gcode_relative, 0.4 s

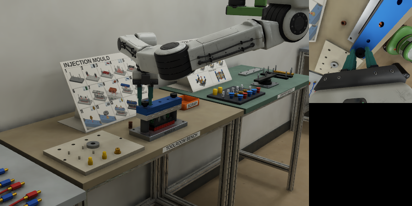R 808 -27 141, 0 0 -100, -89 -46 0, 29. Base. Camera 229 1244 570, 37 -88 -30, -92 -40 2

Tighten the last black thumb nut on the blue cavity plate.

G91 G1 X-0.3 Y-0.1 Z-0.4 A-0.1 B0.0 C-49.7 S15.5
